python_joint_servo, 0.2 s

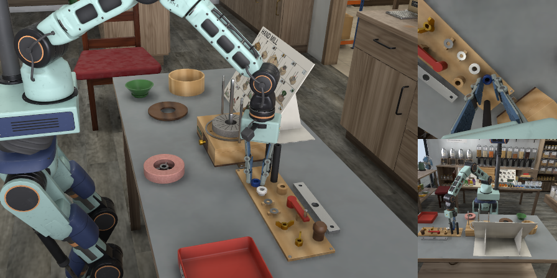R joints 29 55 -1 77 2 48 -91, 549 -297 838, 0 0 -100, -87 49 0, 25. Torso joints 372. Base. Camera 146 -1240 1521, 24 84 -49, 97 -26 2
arm.servo_j([0.506, 0.960, -0.024, 1.339, 0.026, 0.844, -1.593])
arm.gripper.move(0.025)
torso.move(0.372)
base.move(0.000, 0.000, 0.000)

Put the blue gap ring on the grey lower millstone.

arm.servo_j([0.503, 0.949, -0.025, 1.347, 0.027, 0.847, -1.588])
arm.gripper.move(0.000)
